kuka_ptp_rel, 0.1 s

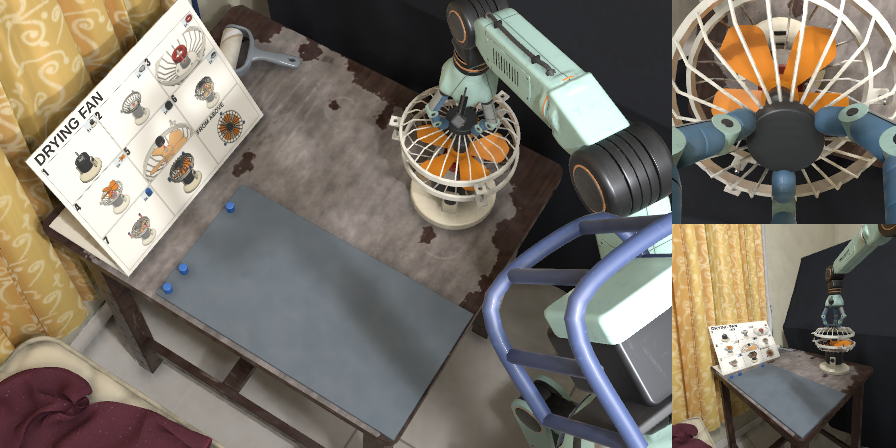R joints 23 14 84 5 72 -20, 458 -183 255, 0 1 -100, 100 -7 0, 46, tips 0 -30 146, 28 16 146, -28 16 146. Torso joints 155. Base. Camera -31 670 1664, 32 -35 -88, -76 -65 -2

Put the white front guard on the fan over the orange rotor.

PTP_REL {A1 0.20, A2 0.01, A3 -0.03, A4 0.03, A5 0.04, A6 -0.20}
GRIP(31.3)
